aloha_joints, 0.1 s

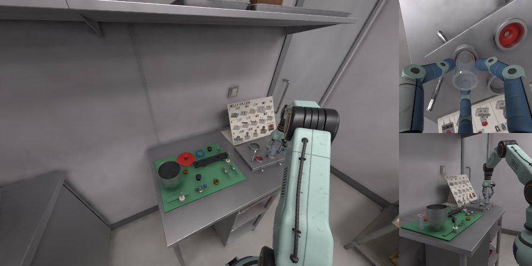R joints 56 45 67 7 64 -79, 341 -520 95, 0 0 -100, 94 34 0, 35, tips 0 -26 146, 22 13 146, -22 13 147. Torso joints 280. Base. Camera 48 167 665, 70 -39 -60, -49 -87 0
[0.980, 0.781, 1.165, 0.123, 1.123, -1.373, 0.25, 0.000, -0.026, 0.146, 0.022, 0.013, 0.146, -0.022, 0.013, 0.147, 0.280, 0.000, 0.000, 0.000]

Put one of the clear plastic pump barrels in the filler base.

[0.980, 0.780, 1.164, 0.123, 1.125, -1.373, 0.41, 0.000, -0.036, 0.146, 0.032, 0.018, 0.147, -0.032, 0.018, 0.147, 0.280, 0.000, 0.000, 0.000]
